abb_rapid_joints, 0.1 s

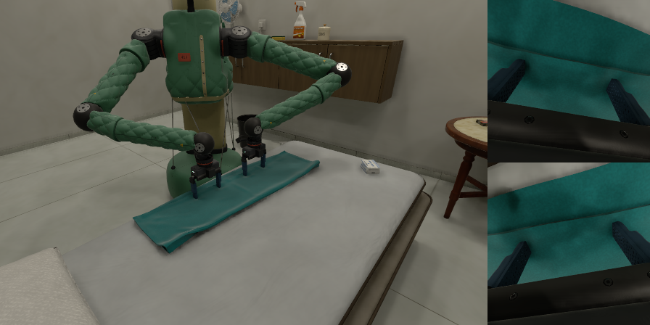R joints 61 21 -89 96 62 -83 36, 672 78 20, 0 0 -100, -66 75 0, 110. L joints 59 64 -98 126 56 -71 111, 497 288 19, -1 0 -100, -65 76 0, 110. Torso joints 375. Camera 1639 199 614, -90 3 -44, 4 100 -2
T_ROB_R: MoveAbsJ [60.9,20.5,-89.5,95.9,61.5,-83.3,35.9], vmax, fine, tool0;
T_ROB_R: g_MoveTo 110.0;
T_ROB_L: MoveAbsJ [59.3,63.5,-98.2,126.2,56.1,-70.9,110.6], vmax, fine, tool0;
T_ROB_L: g_MoveTo 109.9;
Set_torso [374.7];

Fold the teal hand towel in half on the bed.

T_ROB_R: MoveAbsJ [60.8,20.9,-89.5,96.5,61.4,-83.3,36.1], vmax, fine, tool0;
T_ROB_L: MoveAbsJ [59.0,63.3,-98.3,126.6,55.6,-71.2,111.2], vmax, fine, tool0;
T_ROB_L: g_MoveTo 110.0;
